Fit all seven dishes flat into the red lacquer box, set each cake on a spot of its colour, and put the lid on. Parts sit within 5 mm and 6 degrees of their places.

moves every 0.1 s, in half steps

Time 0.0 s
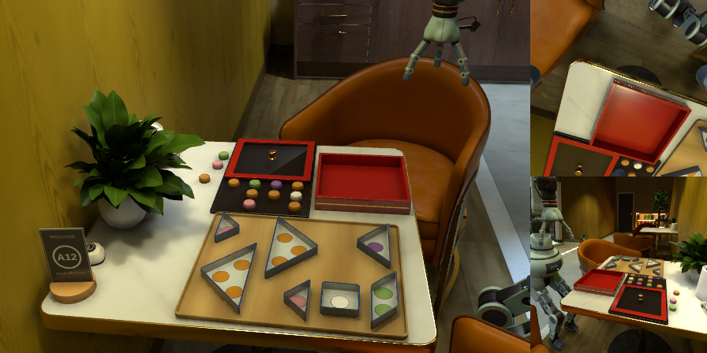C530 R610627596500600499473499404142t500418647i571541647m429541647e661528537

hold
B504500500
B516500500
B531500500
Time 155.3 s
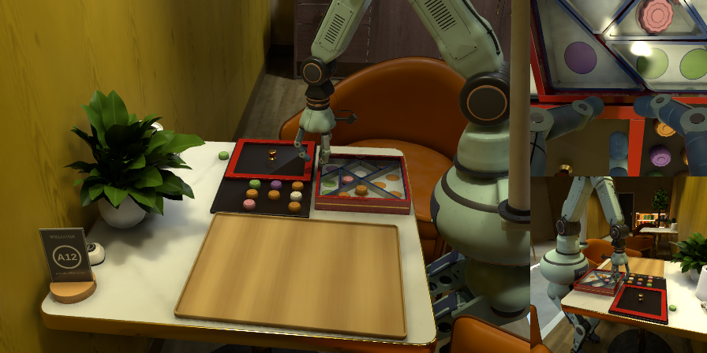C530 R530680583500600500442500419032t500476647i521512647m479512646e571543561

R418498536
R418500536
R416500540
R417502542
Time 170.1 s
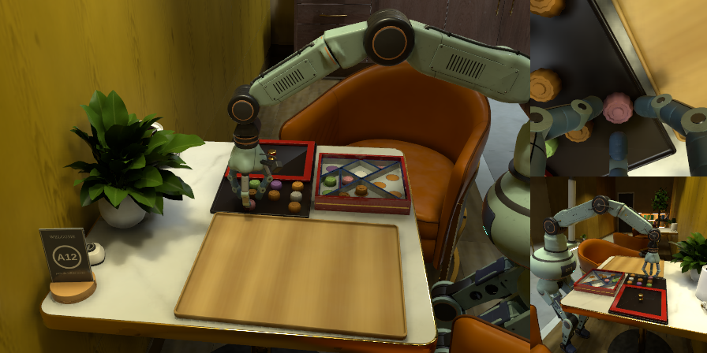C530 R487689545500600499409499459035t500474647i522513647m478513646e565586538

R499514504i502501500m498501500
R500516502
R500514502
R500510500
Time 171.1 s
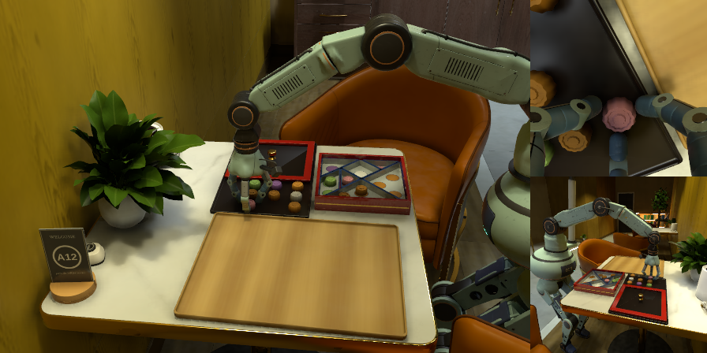C530 R487692546499600499409499459033t500476647i521512647m478512647e564589539

Rt500505500i495497500m504498500
Rt500505500i495497500m504497500
Rt500506500i498498500m504497500
Rt500500499i500500499m502499500
Rt500504498i494496497m504498498
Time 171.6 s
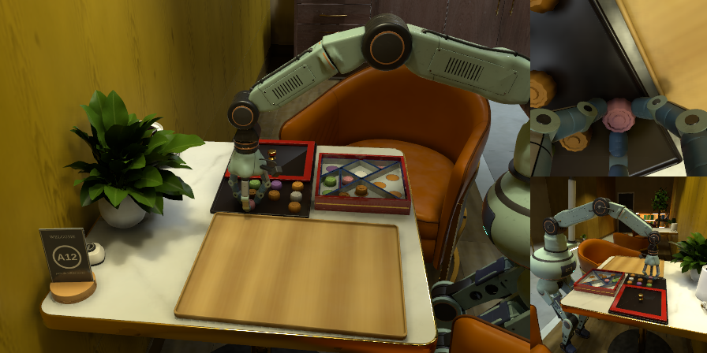C530 R487692546499600499409499459026t500479648i519511647m482511647e564589539

Rt500506497i491495496m506496497
Rt500505498i493496497m504497497
hold
Rm505498498
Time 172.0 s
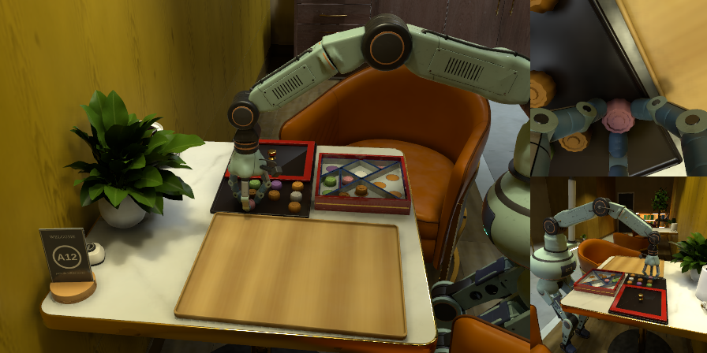C530 R487692546499600499409499459025t500480647i517511647m482510646e564589539

R500492500i495496498
R500480500
R500462500
R502446500
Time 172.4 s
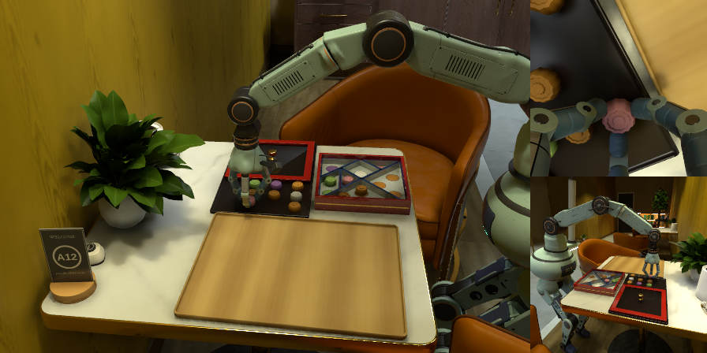C530 R487690546500600499409499459025t500480647i518511647m482511646e565586539

R521448508
R555464524
R579480538
R586490543
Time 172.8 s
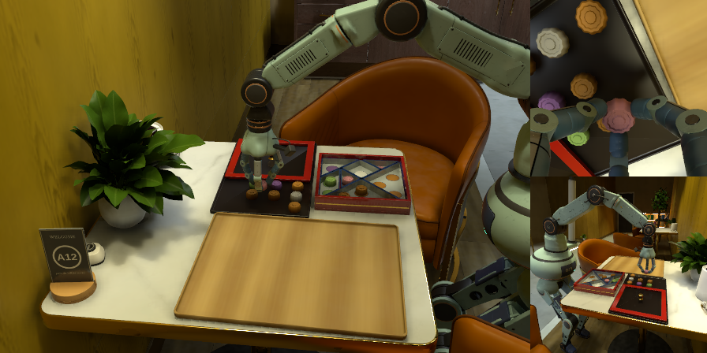C530 R495680549499600499409499459025t500480647i518510647m482511646e571572541

R584498543t500505498i493495497m505496498
R586502542t500506498i492495496m506496497
R586502542t500505498i493496497
R584500539t500506498i493495497
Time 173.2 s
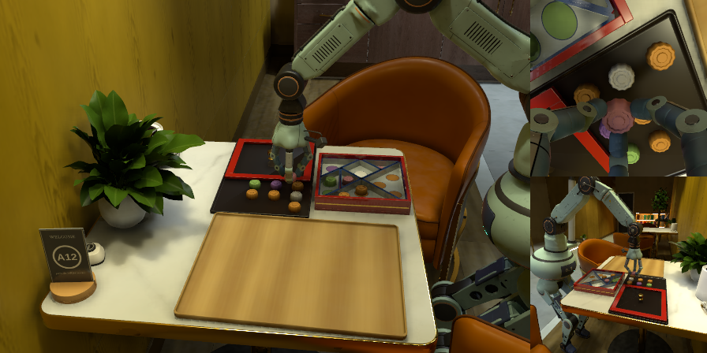C530 R516680560499600499409499459025t500480647i517510647m482510646e580560546

R584500539i492495497
R584500541i493496497m506497498
R586500542i492495497
R588500542
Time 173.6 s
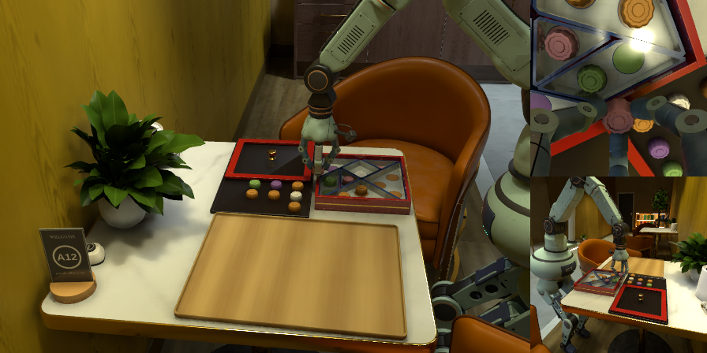C530 R535680568499600499409499459025t500480647i517510647m482510646e589552550

R586500542m507496497
R582502543t500505498i494496497m506496497
R580502542t500504498i495496497m505497498
R583502539i494496497
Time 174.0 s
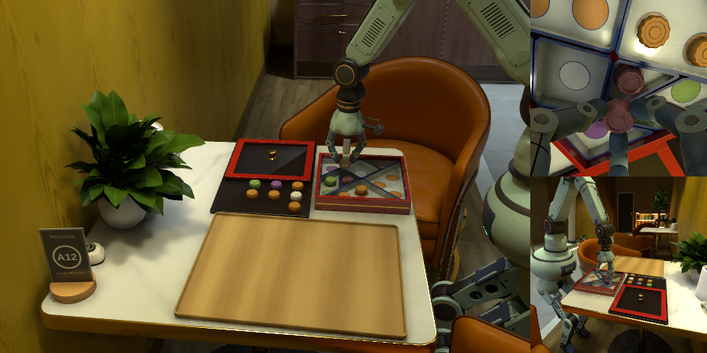C530 R553680578499600499409499459025t500480647i517510647m482510646e597546554

R586500540
R586498542
R579500538
R566504530
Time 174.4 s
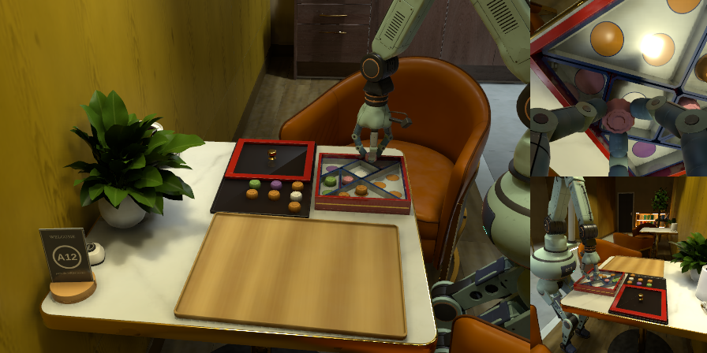C530 R571680586499600499409498459025t500479646i517510647m482510646e604543558

R545510522i495497498
R522520512
R508522503
hold
